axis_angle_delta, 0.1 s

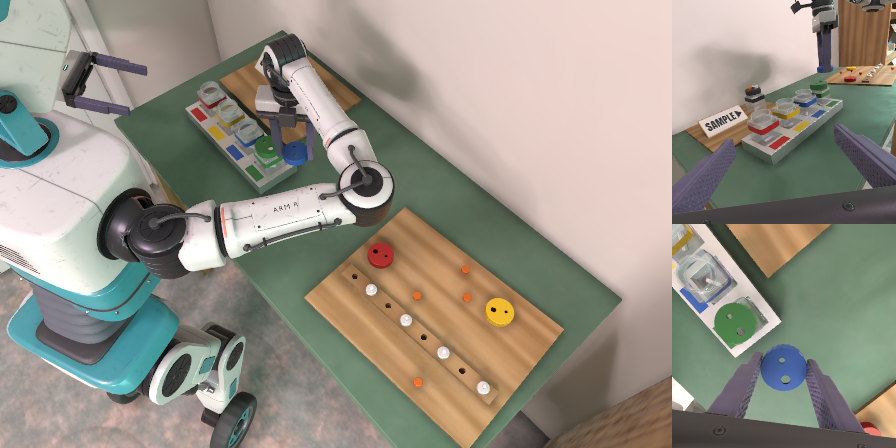R 432 -245 129, 0 0 -100, 32 -95 0, 56. L 444 202 119, 33 -92 -21, -94 -33 0, 128. Base. Camera -199 -640 996, 48 23 -84, 43 -90 0

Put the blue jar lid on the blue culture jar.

right position: 1.3 4.1 0.1; rotation: 0.00 0.01 1.00 8.9; gripper: 5.4
left position: 0.0 0.0 0.0
base: 0.0 0.0 0.0
